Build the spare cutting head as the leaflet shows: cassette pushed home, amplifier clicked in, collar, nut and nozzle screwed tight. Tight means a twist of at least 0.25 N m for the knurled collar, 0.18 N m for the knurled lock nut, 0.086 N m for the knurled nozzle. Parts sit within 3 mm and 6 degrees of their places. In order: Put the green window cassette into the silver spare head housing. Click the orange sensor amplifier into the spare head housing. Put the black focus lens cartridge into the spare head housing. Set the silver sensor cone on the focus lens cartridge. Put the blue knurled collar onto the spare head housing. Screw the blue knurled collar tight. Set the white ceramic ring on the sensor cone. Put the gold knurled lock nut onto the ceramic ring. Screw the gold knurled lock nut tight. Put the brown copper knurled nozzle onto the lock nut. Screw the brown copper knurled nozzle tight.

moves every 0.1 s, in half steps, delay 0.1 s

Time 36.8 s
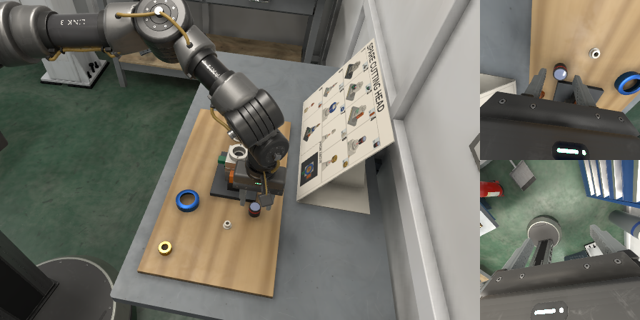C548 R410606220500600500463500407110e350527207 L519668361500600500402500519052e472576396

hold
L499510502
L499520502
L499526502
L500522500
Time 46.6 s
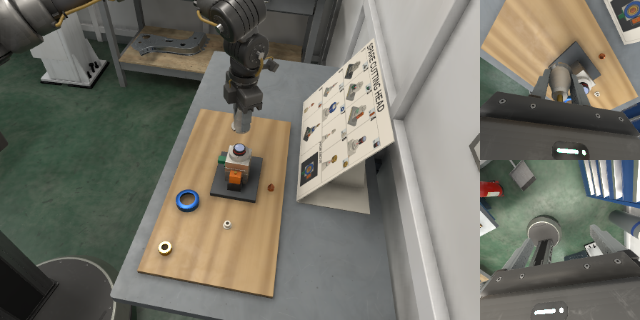C548 R410606220500600500463500407110e350527207 L509642402501600500552500415038e461558435

L496494429499440502500e514484451
L497514458499464502500e509496468
L499524480500482500500
L498518496
hold
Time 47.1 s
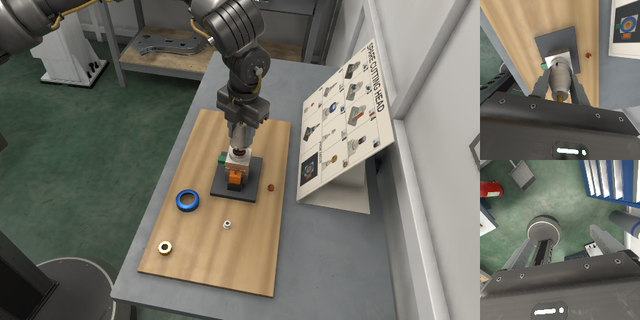C548 R410607220500600500463500407110e350527207 L509643389500600501579500439038e464557428

hold
hold
hold
L500504500
L500510500
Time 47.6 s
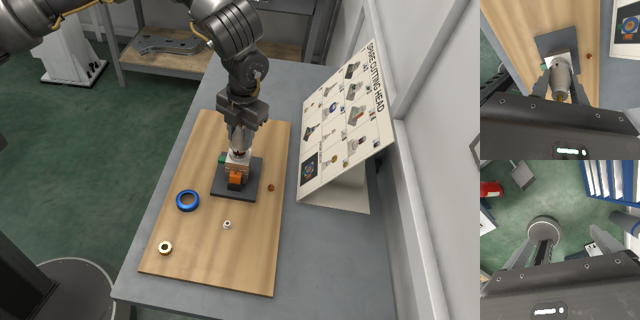C548 R410606220500600500463500407110e350527207 L508643389500600500579500439038e464557428

L500514500
L500514500
L499514502
L499514502
L500514500
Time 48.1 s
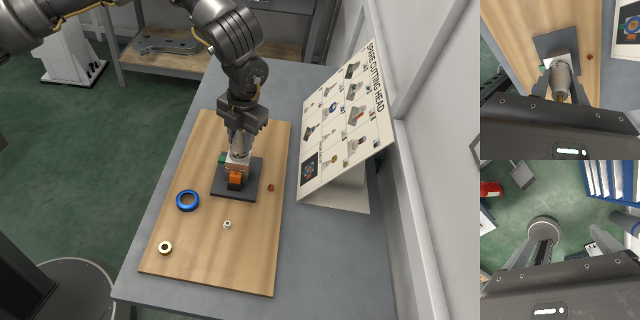C548 R410606220500600500463500407110e350527207 L509647389500600500579500439038e464560428

L500510500
hold
L498500499
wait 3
L500500500500500500518
hold
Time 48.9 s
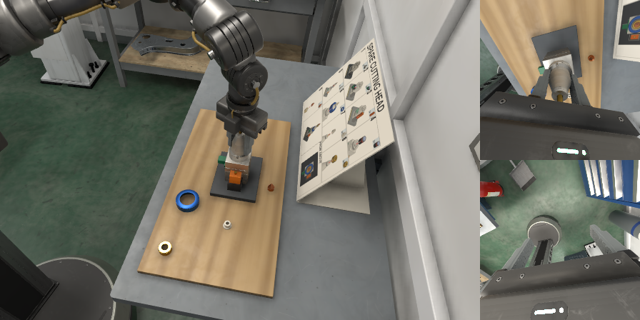C548 R410606220500600500463500407110e350527207 L508648389500600500579500439038e465560428

hold
hold
hold
hold
L497492500
L496476499
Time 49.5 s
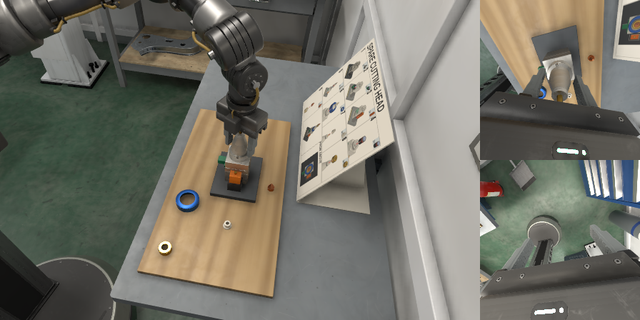C548 R410606220500600500463500407110e350527207 L508648389500600501579500439056e465560428

L485464490
L468464479
L447482467
L429504453
L419528447499500502526e503506500
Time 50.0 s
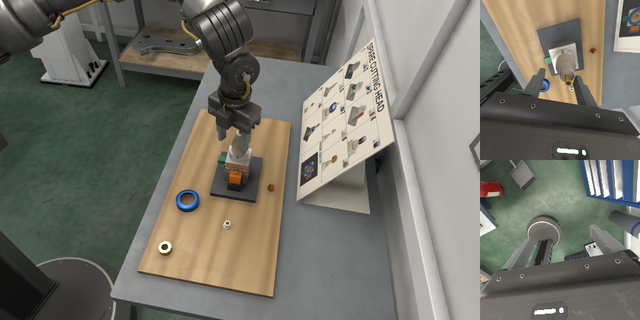C548 R410606220500600500463500407110e350527207 L501642384501600501579500439056e463557429

L420544446
L425556449
L432568453
L442576460
L453584469
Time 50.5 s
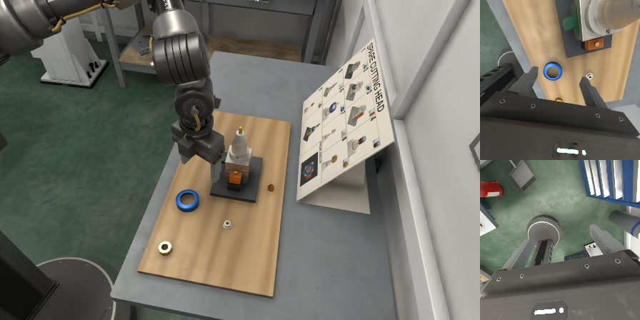C548 R410606220500600500463500407110e350527207 L482655372500600500579500439082e467564425

L469578481e516542476
L484562491e510534485
L494538498
hold
L500504500
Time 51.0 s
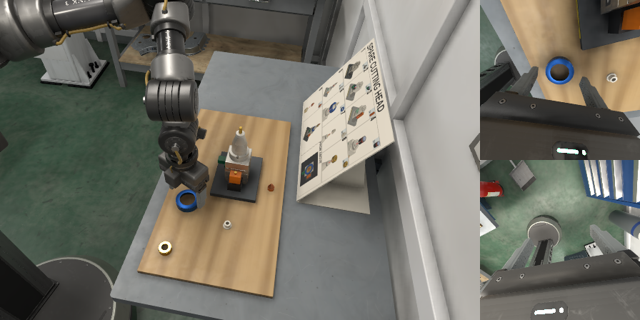C548 R410606220500600500463500407110e350528207 L476671368500600500579500439082e469572421

hold
hold
L500508500
L500516503
L500520503
L500520500
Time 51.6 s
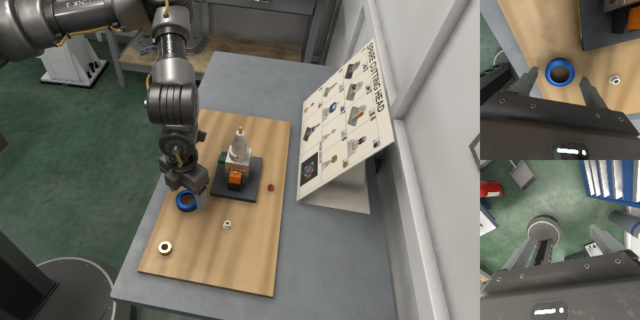C548 R410606220500600500463500407110e350528207 L476673368500600500579500439082e470574421

L500512500
L500504500
hold
L500500500500500500472
hold
hold
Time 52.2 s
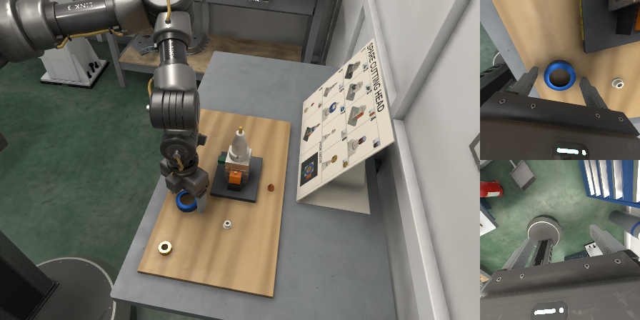C548 R410606220500600500463500407110e350528207 L477675368500600500579500439082e470575420

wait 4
L499500502500500500495
hold
hold
hold
L500480500
L502456501500498500500
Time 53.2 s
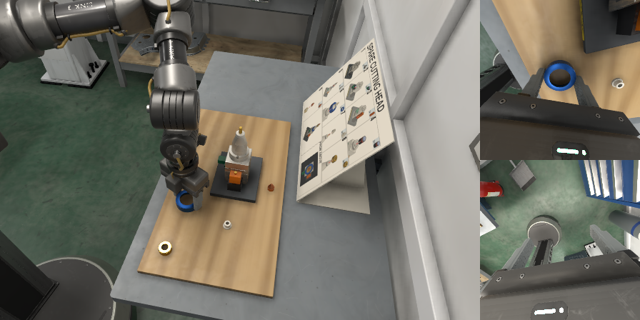C548 R410606220500600500463500407110e350528207 L476675368500600500579500439058e470574421

L506424502500492500500
L510404506500486500500e483436517
L519394512500478500500
L528394519500470500500
L538398526502460501500e474436520
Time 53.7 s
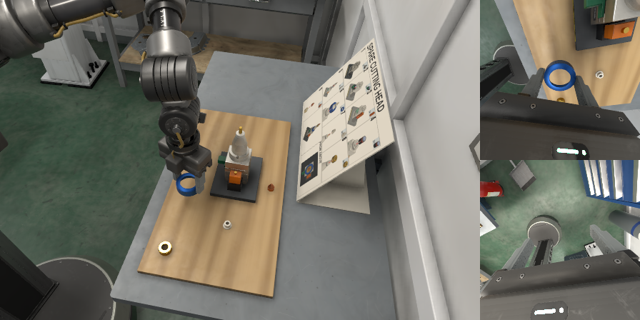C548 R410606220500600500463500407110e350527207 L479654370500600500586499449058e465560426

L546404533502452501500e471430512
L555410535502442501500e474438509
L561416540501434498500e475446504
L569426545501426498500e480458498
L574438549501422498500e485464490
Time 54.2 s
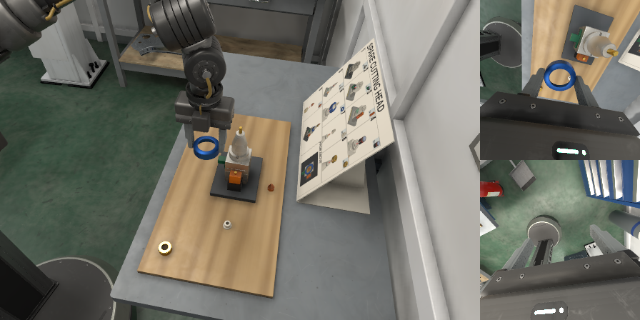C548 R410606220500600500463500407110e350527207 L493630379500600500600500495058e459546428

L572456548500424500500e492474482
L565474544500432500500e500488482
L544500531501452498500
L525522517501472498500
L510546506
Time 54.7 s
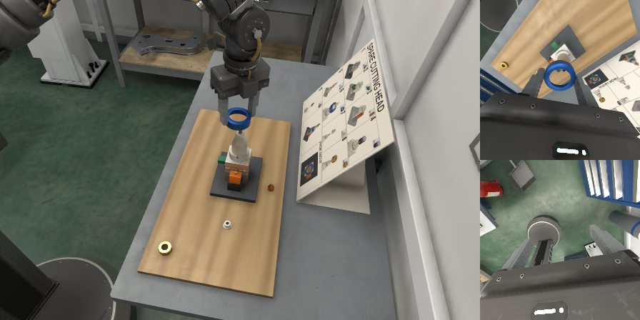C548 R410606220500600500463500407110e350527207 L508624389500600500588500548058e459544425

L503562503
L500562500500500500500
L500550500
L500526500
L497510500
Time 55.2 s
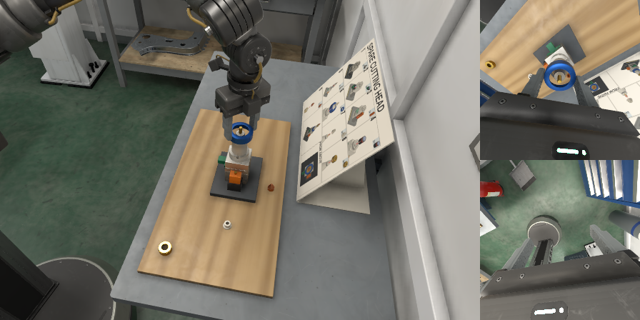C548 R410606220500600500463500407110e350527207 L509637389500600500586500551058e462552427

hold
hold
hold
L500518500
L500534500
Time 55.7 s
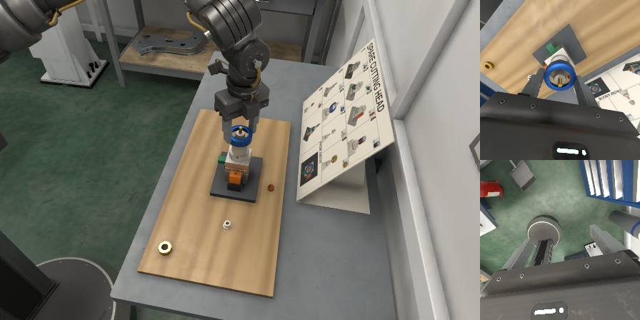C548 R410606220500600500463500407110e350527207 L508637389500600500586500551058e462553427

L500534500
L501522498
L500518500
L500522500
L500526500
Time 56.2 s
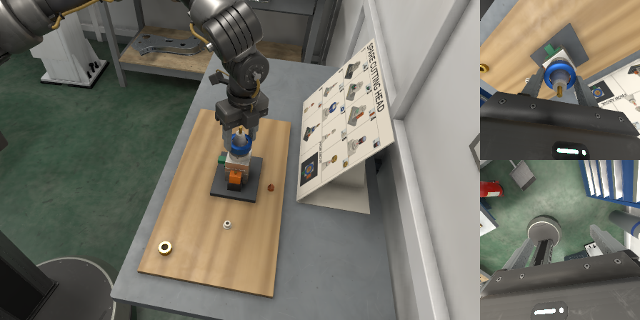C548 R410606220500600500463500407110e350527207 L508645389500600500586500551058e464557427

L500526500
L500520500
L500512500
L498506499
L500502500
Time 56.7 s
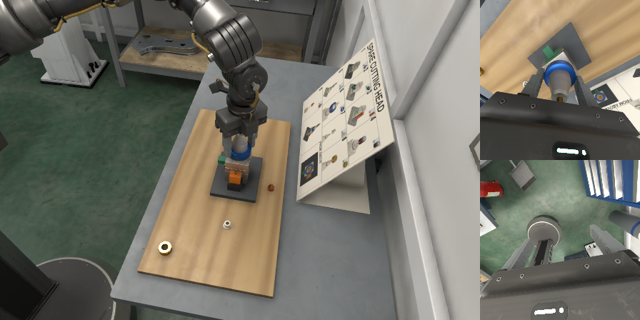C548 R410606220500600500463500407110e350527207 L508650389500600500586500551058e465559427

hold
hold
L500502500500516500500
L500502500500536500500
L500502500500570500500e500504503
L500502500500596500500
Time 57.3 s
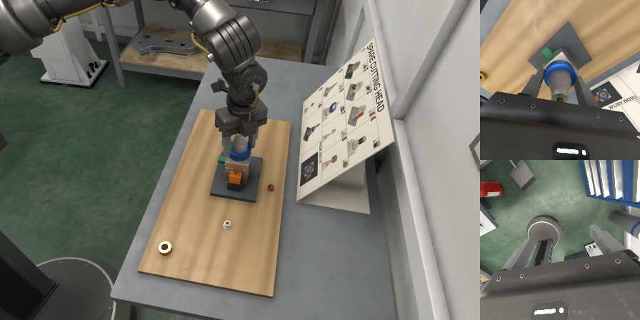C548 R410606220500600500463500407110e350527207 L508650389500600500593500536058e465559427

L500502500500610500500e500504503
L500502500500612500500
L500502500500610500500e502504501
L500502500500612500500
L500502500500612500500
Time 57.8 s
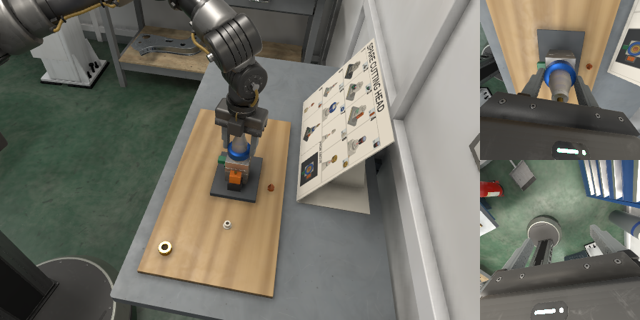C548 R410606220500600500463500407110e350527207 L508650389500600500584500446058e465559427

L500502500500612500500e500506503
L500502500500612500500
L500502500500612500500e500506503
L500502500500614500500
L500502500500612500500e500504503
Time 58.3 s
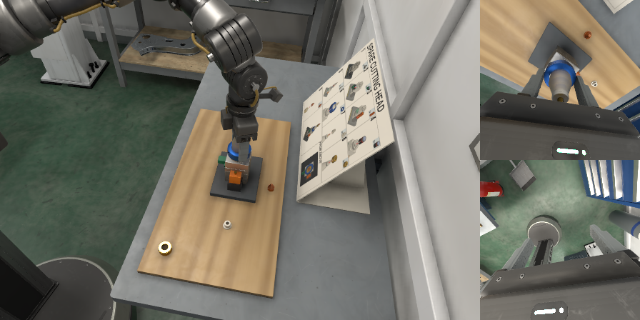C548 R410606220500600500463500407110e350527207 L508650389500600500502500400058e465559427

L500502500500612500500
L500502500500612500500e500500500
L500502500500610500500e502504501
L500502500500612500500
L500502500500612500500e502504501
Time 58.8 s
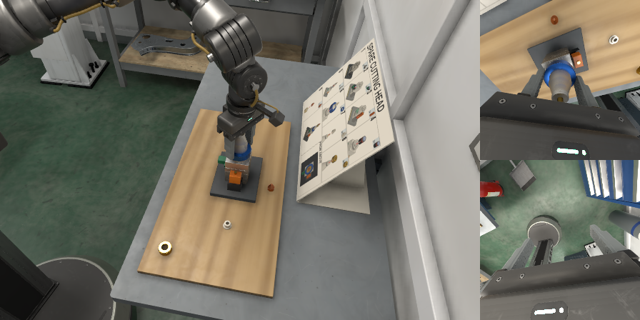C548 R410606220500600500463500407110e350527207 L508650389500600500418500442058e465559427

L500500500500612500500
L500500500500612500500e500502500
L500500500500610500500
L500500500500596500500
L500500500500574500500
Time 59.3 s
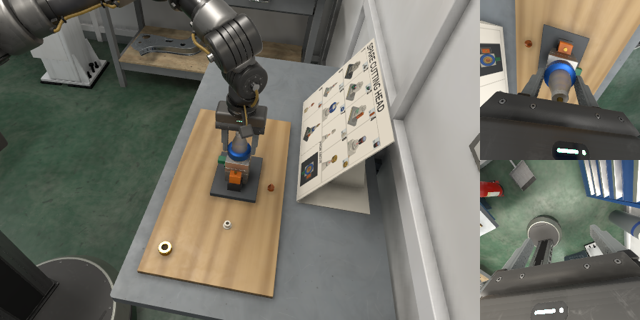C548 R410606220500600500463500407110e350527207 L508650389500600500406500533058e464559427

L500500500500542500500
L500500500500516500500
hold
hold
L500500500500500500510
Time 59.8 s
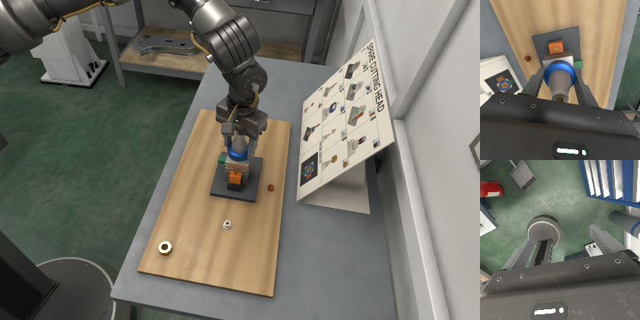C548 R410606220500600500463500407110e350527207 L508650389500600500418500557058e464558427

hold
hold
hold
L500500500500498500500
L500500500500484500500
L500500500500464500500
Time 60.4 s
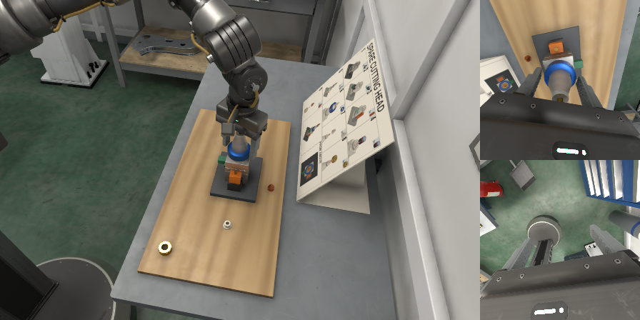C548 R410606220500600500463500407110e350527207 L508650389500600500417500556068e464558427

L500500500500430500500
L500500500500404500500
L500502500500390500500
L500500500500386500500
L499500502500384500500
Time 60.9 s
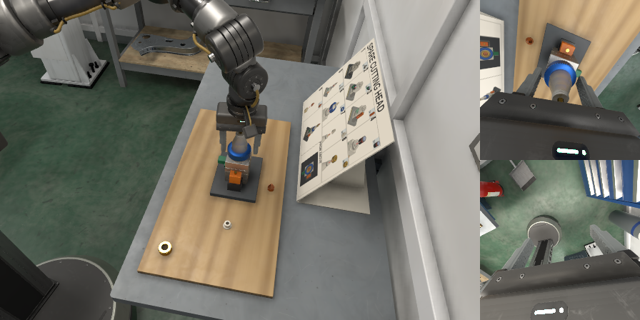C548 R410606220500600500463500407110e350527207 L508650389500600500401500487068e465563428

L500500500500384500500e500508506
L500500500500386500500
L500498500500386500500e501502498
L500500500500384500500e498496499
L498500499500384500500
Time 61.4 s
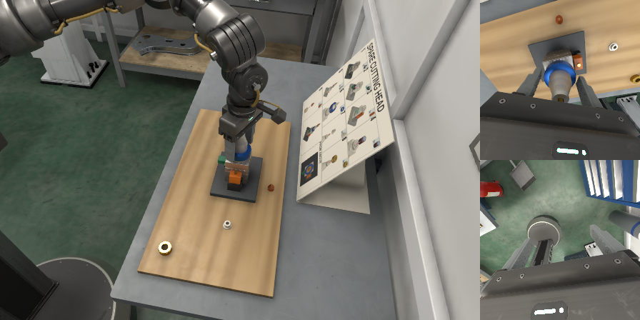C548 R410607220500600500463500407110e350527207 L508650389500600500457500410068e465564429

L498498499500384500500e501502498
L499500502500386500500e501498498
L500500500500386500500
L500500500500386500500e500496497
L500500500500384500500
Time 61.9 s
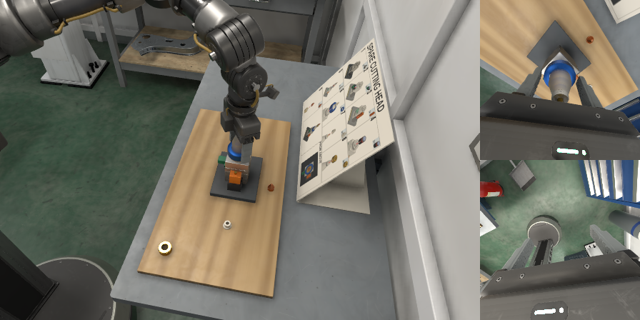C548 R410606220500600500463500407110e350527207 L508650389500600500554500416068e465564429

L500498500500386500500e501498496
L499500502500386500500e500494497
L500500500500386500500
L500500500500384500500e501502498
L500500500500384500500e500502500
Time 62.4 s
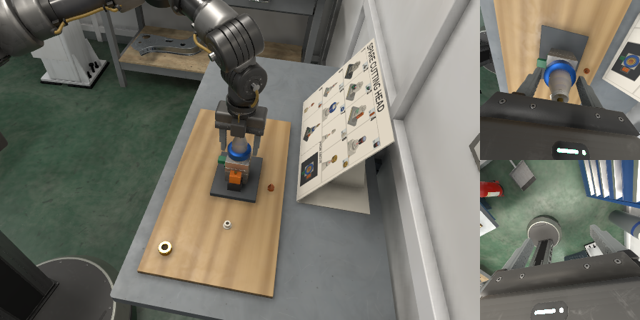C548 R410606220500600500463500407110e350527207 L508650389500600500600500499068e465564429

L500500500500384500500e499498502
L499500502500384500500e499498502
L500500500500384500500
L500500500499388502500e500500500
L500500500499406502500e498494499
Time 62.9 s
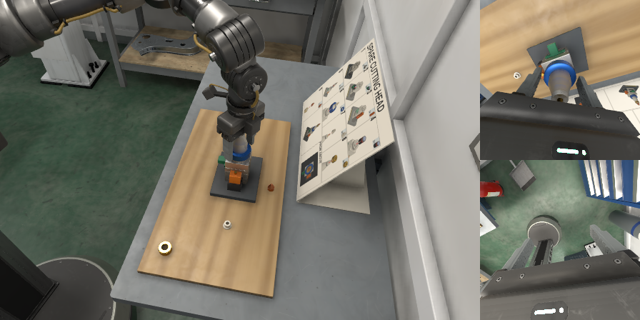C548 R410606220500600500463500407110e350527207 L508650389500600501554499584068e466564429

L500500500500426500500
L498500499500456500500
hold
hold
L500498500500502500485
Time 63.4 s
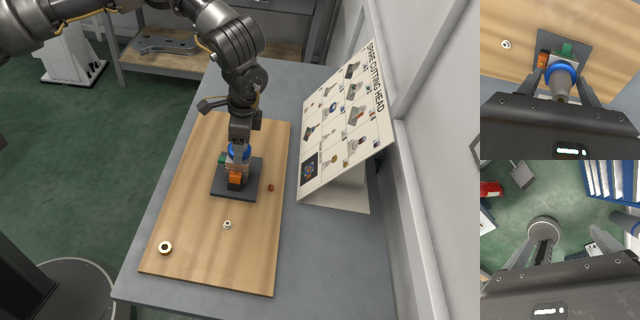C548 R410606220500600500463500407110e350527207 L508650389500600500513500599068e466564429

hold
hold
L500500500
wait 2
L500500500500502500500
L500500500500516500500
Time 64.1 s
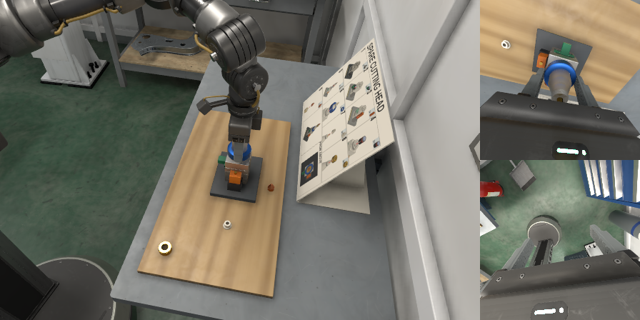C548 R410606220500600500463500407110e350527207 L509650389500600500514500599058e466564429

L498500499500536500500
L498500499500568500500e497486497
L500500500500596500500
L500500500500612500500
L500500500500614500500e497482495
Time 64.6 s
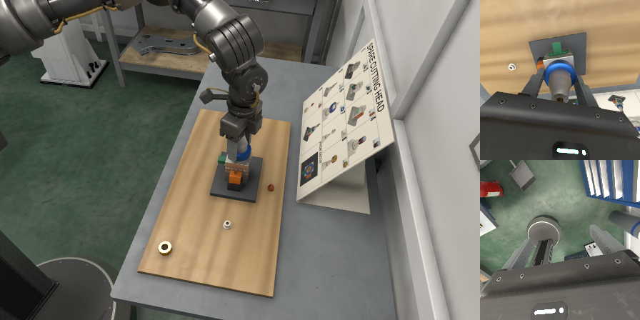C548 R410606220500600500463500407110e350527207 L508650389500600500569500572058e465562428

L500500500500614500500
L500500500500616500500e498494499
L500500500500616500500
L500500500500616500500e500504503
L500500500500616500500
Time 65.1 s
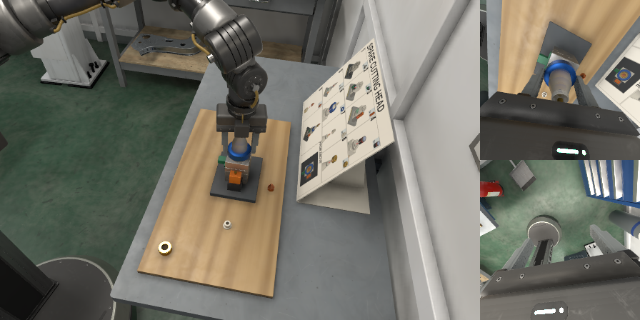C548 R410606220500600500463500407110e350527207 L508650389500600500598500481058e465560427

L500500500500614500500e500504503
L500500500500616500500
L500500500500614500500e500500500
L500500500500616500500
L500498500500614500500e500500500
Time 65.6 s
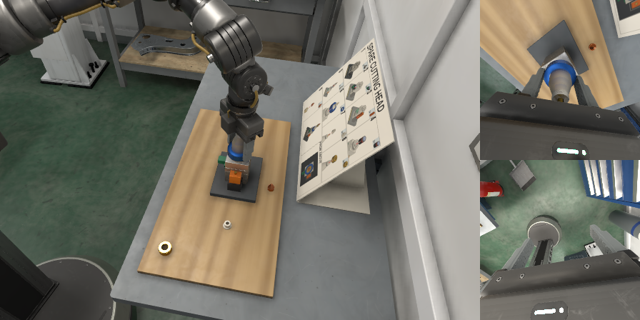C548 R410606220500600500463500407110e350527207 L508650389500600500536500407058e465559427

L501498498500614500500e500506503
L501498498500616500500
L501498498500616500500e500500500
L501498498498616499500
L501498498498616499500e500498500
